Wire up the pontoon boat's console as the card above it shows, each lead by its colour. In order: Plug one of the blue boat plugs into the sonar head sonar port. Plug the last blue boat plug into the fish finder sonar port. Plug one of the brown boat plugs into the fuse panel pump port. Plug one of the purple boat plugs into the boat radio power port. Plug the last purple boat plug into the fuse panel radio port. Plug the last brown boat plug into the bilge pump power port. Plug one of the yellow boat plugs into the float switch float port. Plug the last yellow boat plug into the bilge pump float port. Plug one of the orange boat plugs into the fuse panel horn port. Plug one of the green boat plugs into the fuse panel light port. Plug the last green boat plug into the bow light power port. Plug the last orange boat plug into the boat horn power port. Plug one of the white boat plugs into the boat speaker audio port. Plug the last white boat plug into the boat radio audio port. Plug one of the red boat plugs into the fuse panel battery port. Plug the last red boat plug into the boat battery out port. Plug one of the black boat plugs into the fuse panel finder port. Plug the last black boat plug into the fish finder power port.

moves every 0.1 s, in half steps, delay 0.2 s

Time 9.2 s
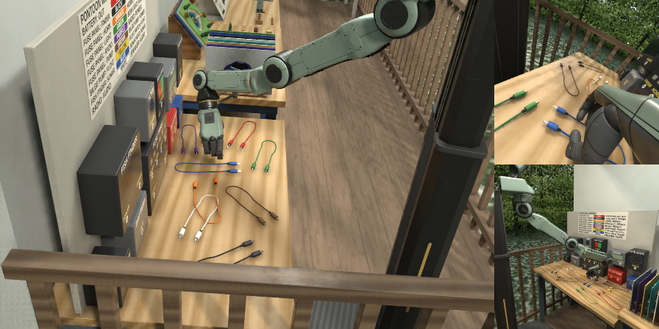C532 R488728619517599501504500400010t522535629i524577630m508552590r486548579e533638601

R545530502
R529530502502500499500
R513526502
R504516502
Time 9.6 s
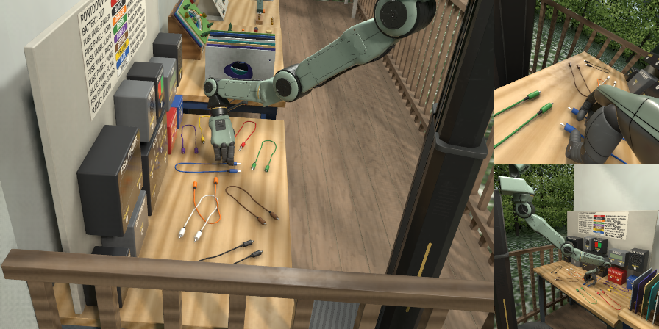C532 R498735620517599501505500400010t522535629i524577630m508552590r486548579e542647598

R503510501t500501500i500499500
R502508499t500505500i500496501
R502508496
R502508496i500496501
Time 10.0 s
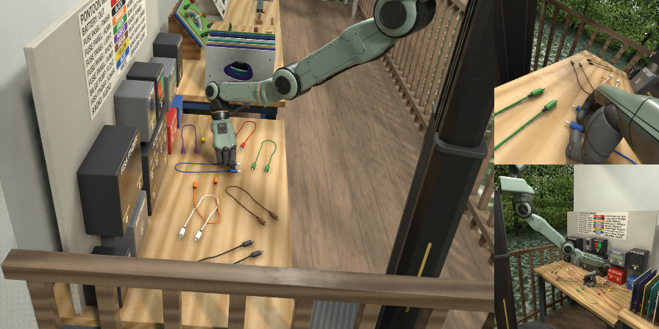C532 R499738620517598501505500400010t522535629i524576630m508552590r486548579e541646599

R501506497i500495500
Rt500501500i501495500
Rt500502500i501495500
Rt500500499i500499499
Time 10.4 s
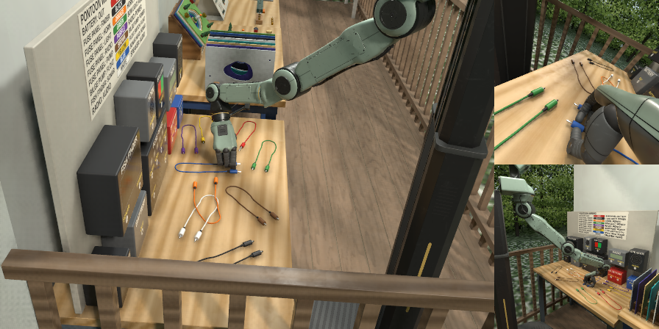C532 R499739620518598501505500400002t522540629i524571631m508552590r486548579e541646599

Rt500502498i500497498m500500497r500500498
Rt501505497i501495497m500499496r500500496
Ri501495497
R500500500t501507497i501494497m500500496r500500497
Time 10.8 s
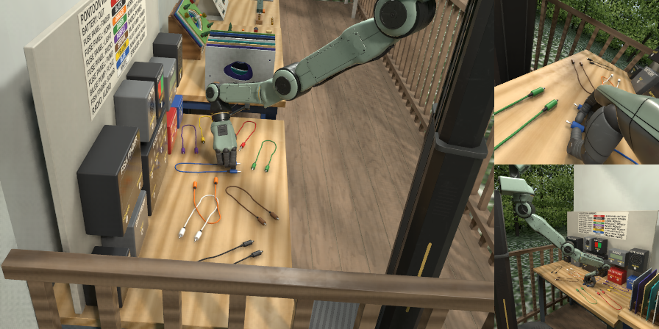C532 R499739620517598501505500400002t522540629i524569631m508552589r486549579e541646599

Rt501507498m500500496r500500497
R500498500m500500496r500500497
R500488500m500500496r500501497
R500476496m500500496r500501497
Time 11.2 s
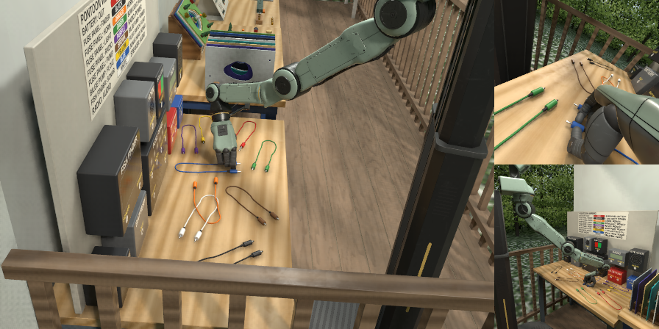C532 R499739620517598501505500400000t522541628i525568630m508552583r486549574e541646599

R502472483500508500500
R503474468500518500500m500500497r500501497
R503480457500524500500
R505486444500528500500m500501498r500501498
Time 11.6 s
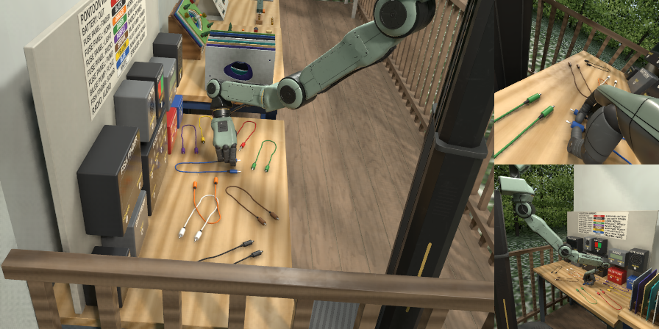C532 R499734617517598501501501400000t522542628i524568630m508552579r486550571e545652596

R505492433498532501500
R507496423497536499500m500502499r500501499
R508498413497540499500
R508500408498542501500
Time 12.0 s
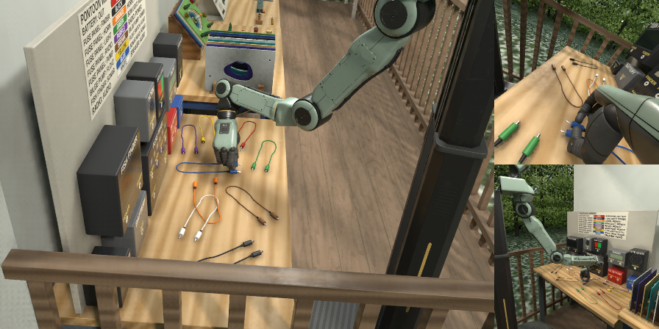C532 R500731604516599497478501402000t522542628i524568630m508553577r486551568e557663585

R509504407500542500500
R511508413498540501500
R509512431498534501500
R505518449498526501500
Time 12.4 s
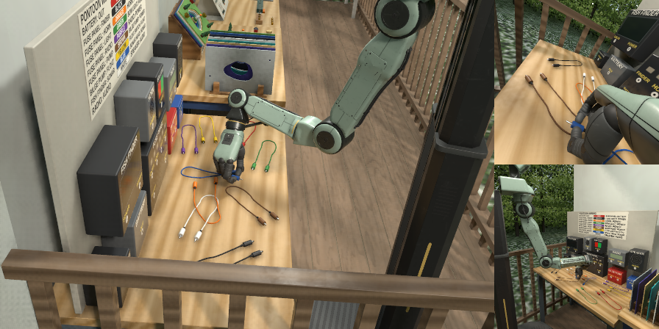C532 R502731584515599493449501414000t522542628i524568630m508554576r486551568e572673569

R501524465498520501500
R501526477498514501500
R500524488
R501520495
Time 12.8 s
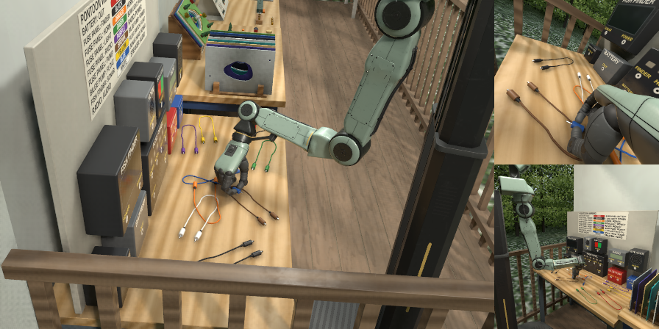C532 R503735573513599489434501425000t522542628i524568630m508554576r486551568e583677560

hold
R500502500
hold
hold
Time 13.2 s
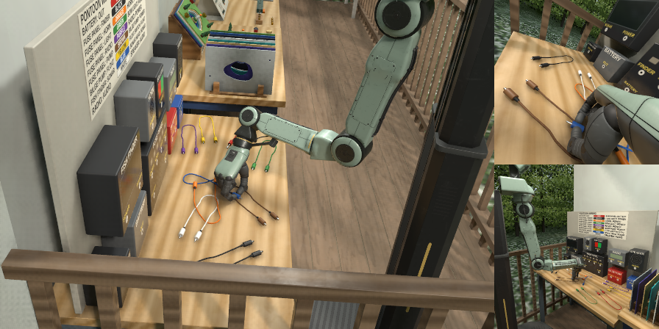C532 R503739572513599489433500426000t522542628i524568630m508554576r486551568e585677559

Ri501493497
Rt501503498i501498498m500499503r500499503
Rt500497500i499505500m500498509r500499506
Rt500494500i499509500m500500509r501496509
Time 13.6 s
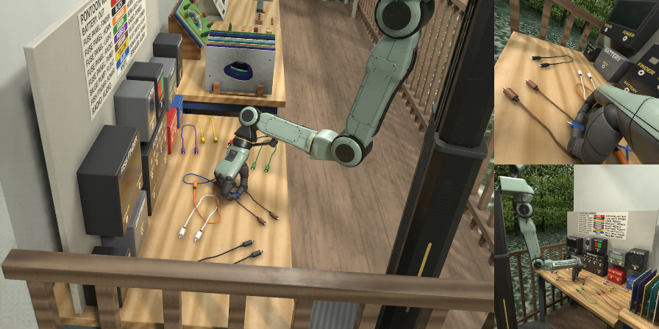C532 R503739572513599489433500426000t522542628i524568630m508554576r486551568e585677559

Rt500493501i499509501m500500507r500497508
Ri499508501m500501504r500499506
Rt500498500
Ri499504500m500499503
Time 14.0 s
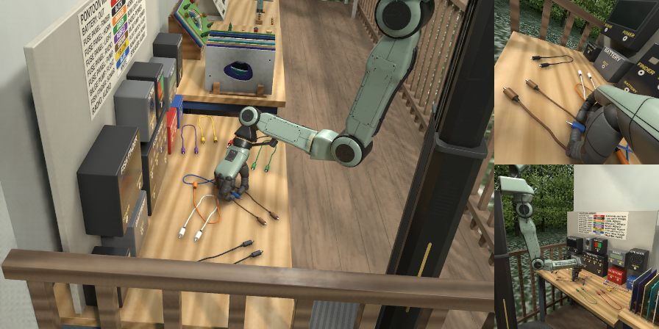C532 R503739572513599489433500426010t522536628i524576630m508553586r487547577e585677559

R500498500r500500501
R499484498499500498500i499501500
R496470500495500496500i500499500m500500501
R485458511487498485500i500497500
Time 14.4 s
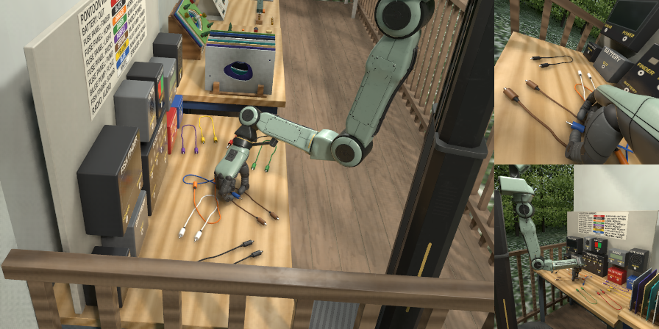C532 R503738572513599489433500426012t522535628i523581630m508552589r486548580e585677559

R477456520478494473500
R467470528478494473500i500498500
R465486531479496475500
R474492524485496481500
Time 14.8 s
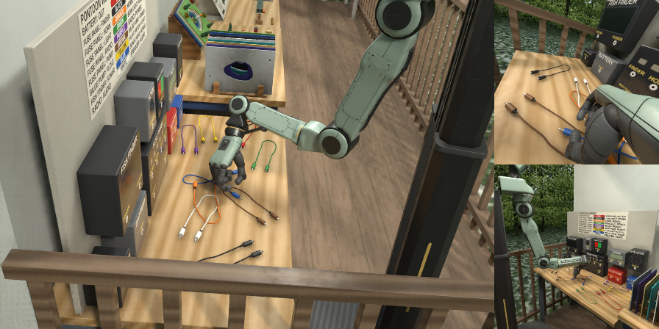C532 R500729574526594478435500424011t522535628i523578630m508552590r486548580e575675565

R485494513492498491500
hold
R498500501500500500500
hold
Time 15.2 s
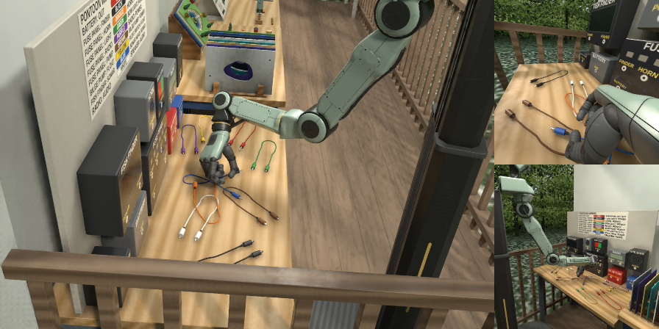C532 R495728579538588470437500423011t522535628i523578630m508552590r486548580e561668575

hold
R502502496
R514510488500496500500
R526518476500492500500
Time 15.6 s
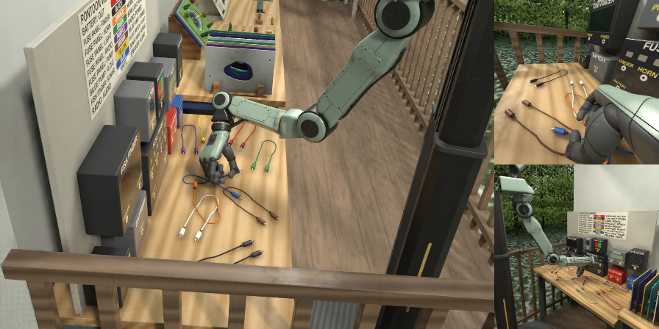C532 R495728579537588470437500423011t522535628i523578630m508552590r486548580e560668576

R531522473500490500500
R531522473500490500500
R532522475499490498500
R530520476499490498500
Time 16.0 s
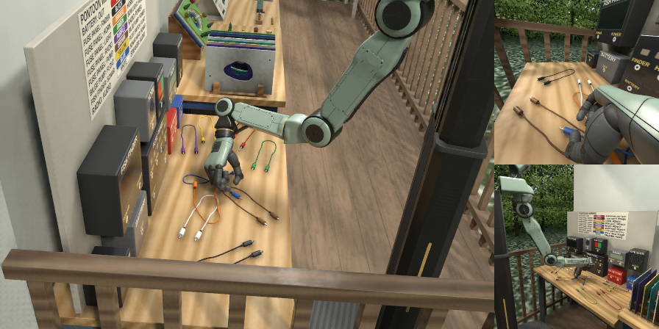C532 R501732574539588472442500419011t522535628i523578630m508552590r486548580e564670573

R521522484
R509522492500498500500
R502518496
R499512498
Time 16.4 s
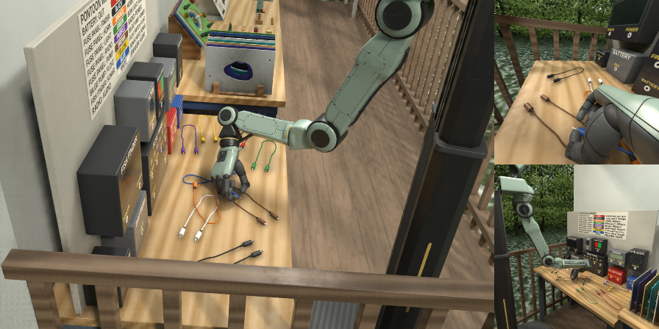C532 R506736570541587474446500416011t522535628i523578630m508552590r486548580e567672569

R494506501
R488502502
R484502504
R484500509
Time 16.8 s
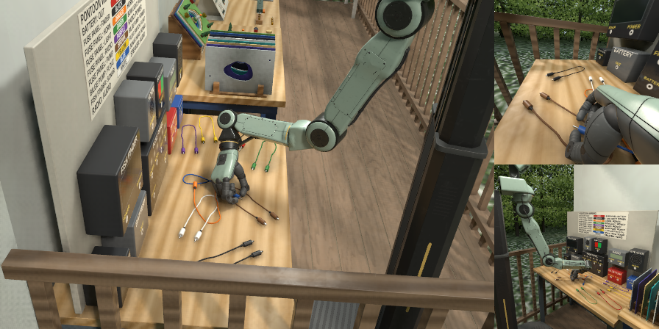C532 R506739569541587474447500416010t522535628i524577630m508552590r486548580e567672570

R484500512
R484502512t500501501i500499501
R491502508t500504501i500496501
R498504504t500504500
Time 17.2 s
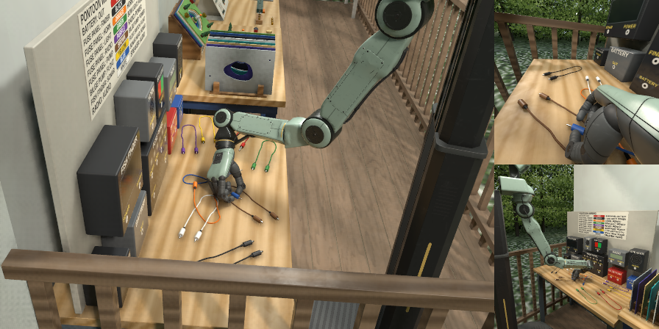C532 R502738571541587474447500416010t522535628i523577630m508552590r486548580e563670571

Rt500504499i500498500
R501506502500500500500t500503500i500501500
Rt500502500
hold
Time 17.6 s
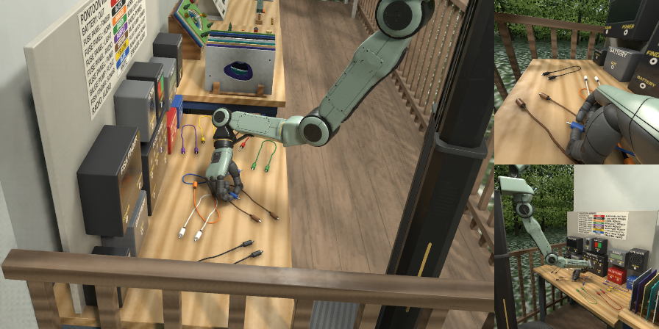C532 R501739571541587474447500415005t522539628i524575630m508552590r486548580e562669572

Rt500503500
Rt500503500
Rt500503500
Rt500503500
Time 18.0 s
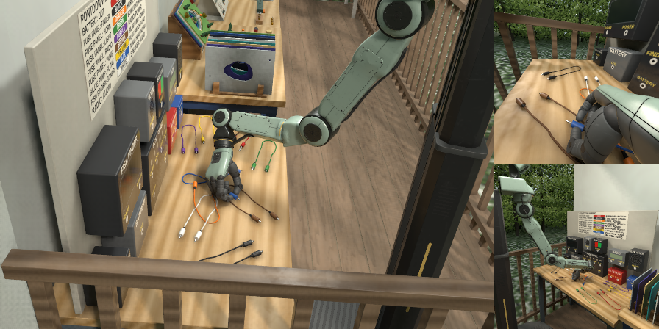C532 R501739572541588474447499415004t522541629i524576630m508552590r486548580e562669573

hold
Rt500503500
Rt500503500
Rt500503500
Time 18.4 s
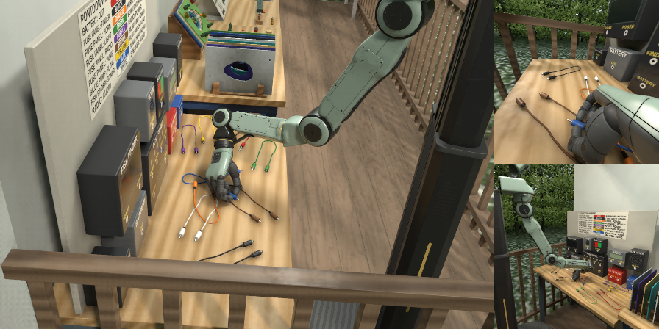C532 R501739572541588474447499415000t522544629i524576630m508552590r486548580e562669573

Rt500500499i500499500
Rt500502498i500496499m500500497r500500498
Rt501504496i501494498m500499496r500500496
Rt501505497i501493498
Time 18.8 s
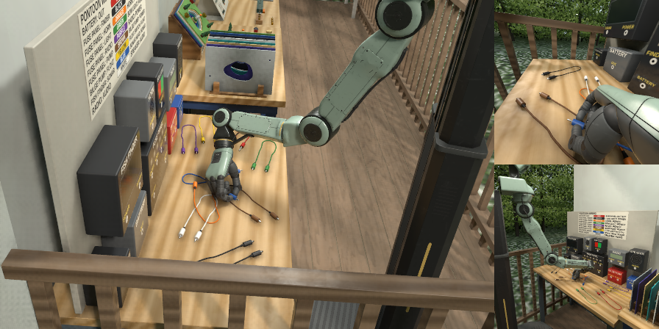C532 R501739572541588474447499415000t522546629i524576630m508552590r486548580e562669573

Rm500500496r500500496
Rm500500496r500500497
Rm500500496r500500497
Rm500500496r500501497
